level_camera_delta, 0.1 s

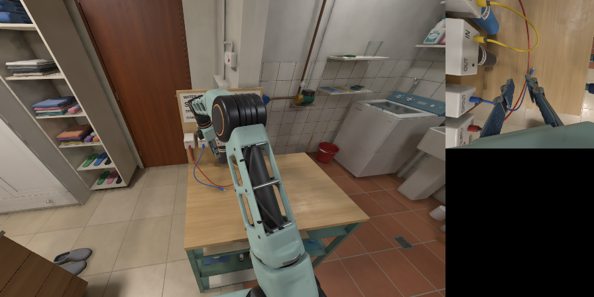R -39 481 637, 22 97 13, 49 0 -87, 30. Base. Head -9 35. Camera 742, 0 58 81, 100 0 0

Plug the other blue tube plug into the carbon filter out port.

R505508495500515501503 B500500500 E500500
